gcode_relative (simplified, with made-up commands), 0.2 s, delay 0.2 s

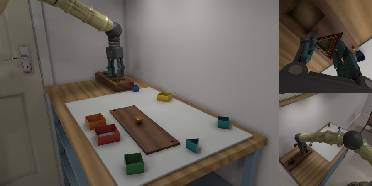R 891 -319 83, 0 -1 -100, -1 -100 1, 50. Base. Camera -42 -1012 358, 82 48 -32, 50 -87 -2

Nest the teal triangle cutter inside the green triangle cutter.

G91 G1 X-26.7 Y-37.6 Z0.5 A0.0 B-0.1 C0.5 S50.4
